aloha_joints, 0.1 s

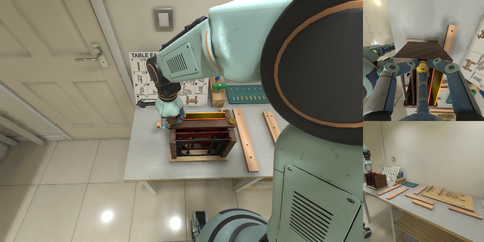R joints -36 18 108 -4 49 61, 367 271 231, 0 0 -100, 92 -38 0, 19, tips 0 -18 146, 14 7 146, -17 9 147. Torso joints 302. Base. Camera 40 214 742, 54 2 -84, 5 -100 0
[-0.632, 0.323, 1.877, -0.074, 0.861, 1.073, 0.14, 0.000, -0.018, 0.146, 0.014, 0.007, 0.146, -0.017, 0.009, 0.147, 0.302, 0.000, 0.000, 0.000]

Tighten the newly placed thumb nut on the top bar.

[-0.631, 0.320, 1.881, -0.074, 0.859, 1.098, 0.03, 0.000, -0.002, 0.138, -0.011, 0.007, 0.133, 0.001, -0.011, 0.132, 0.302, 0.000, 0.000, 0.000]
